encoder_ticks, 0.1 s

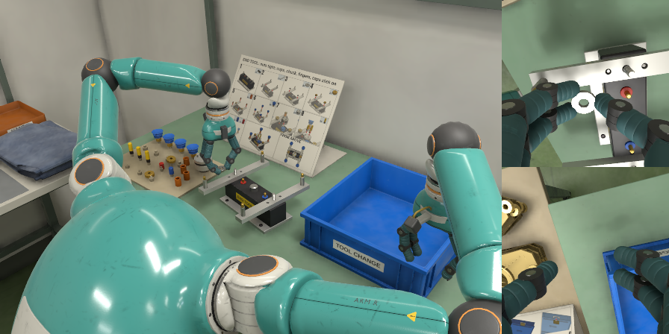R joints 109 111 -54 118 118 -106 -42, 368 -380 183, 0 -1 -100, 15 99 -1, 51, tips 0 -34 145, 12 34 147, -12 34 147. L joints 143 85 -97 121 -65 87 42, 420 222 122, -1 1 -100, 94 -35 -2, 13, tips 0 16 145, 12 -13 146, -12 -15 146. Torso joints 379. Camera -286 -602 774, 60 61 -52, 69 -72 -4
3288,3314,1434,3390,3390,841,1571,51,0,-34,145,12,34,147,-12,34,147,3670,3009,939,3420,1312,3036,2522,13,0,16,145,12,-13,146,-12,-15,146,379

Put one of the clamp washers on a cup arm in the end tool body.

3286,3315,1432,3390,3390,844,1569,51,0,-34,145,12,34,147,-12,34,146,3662,2884,974,3374,1331,3015,2493,0,0,9,143,12,-8,144,-12,-8,144,380
